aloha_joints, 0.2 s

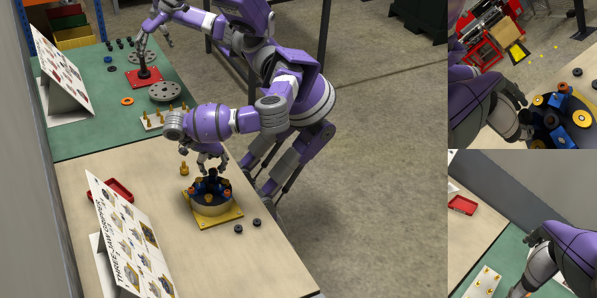R joints 133 48 -51 125 -94 115 -110, 422 -156 331, 0 0 -100, 100 0 0, 96, tips 15 -12 123, 21 106 124, 4 106 125, -13 107 122. L joints 142 54 -117 92 119 -113 -151, 422 325 120, 0 0 -100, 99 -13 0, 35, tips 15 -21 124, 24 -71 125, 6 -72 125, -10 -41 66. Torso joints 357. Base. Camera 888 1447 1211, -32 -70 -64, -90 43 -2
[2.486, 0.949, -2.047, 1.611, 2.073, -1.972, -2.640, 0.37, 0.015, -0.021, 0.124, 0.024, -0.071, 0.125, 0.006, -0.072, 0.125, -0.010, -0.041, 0.066, 2.313, 0.831, -0.895, 2.180, -1.641, 2.009, -1.911, 1.00, 0.015, -0.012, 0.123, 0.021, 0.106, 0.124, 0.004, 0.106, 0.125, -0.013, 0.107, 0.122, 0.357, 0.000, 0.000, 0.000]

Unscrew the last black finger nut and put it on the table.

[2.485, 0.948, -2.047, 1.606, 2.072, -1.973, -2.643, 0.29, 0.015, -0.025, 0.124, 0.024, -0.068, 0.125, 0.007, -0.068, 0.125, -0.010, -0.041, 0.066, 2.313, 0.831, -0.895, 2.180, -1.641, 2.009, -1.911, 1.00, 0.015, -0.012, 0.123, 0.021, 0.106, 0.124, 0.004, 0.106, 0.125, -0.013, 0.107, 0.122, 0.357, 0.000, 0.000, 0.000]
